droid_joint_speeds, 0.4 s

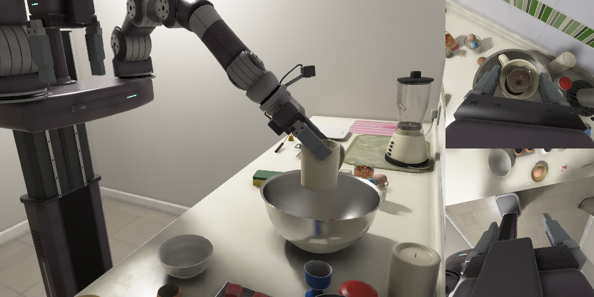R joints 12 2 0 125 0 53 -12, 339 -247 412, 0 0 -100, 0 -100 0, 94. L joints -21 55 28 45 -63 30 -90, 701 50 229, 66 22 -72, 32 -95 0, 79. Torso joints 930. Camera 875 -653 457, -49 82 -31, 87 50 -5

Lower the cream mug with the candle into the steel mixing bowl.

[0.00, 0.00, 0.00, 0.00, 0.00, 0.00, 0.00, 0.00, 0.00, 0.45, 0.03, -0.34, -0.22, -0.06, 0.25, 0.36, 0.000]
